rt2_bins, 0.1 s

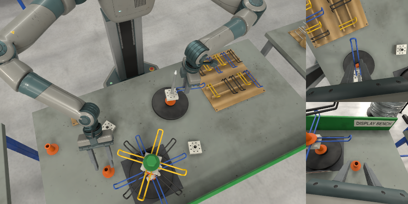R 749 -385 80, 53 -11 -84, -21 -98 0, 52. L 571 96 127, 0 1 -100, 97 -25 -1, 21. Base. Camera 975 -267 944, -43 20 -88, 40 92 1

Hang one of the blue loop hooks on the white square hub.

0 128 128 128 128 128 128 151 128 128 127 128 128 128 255 128 128 128
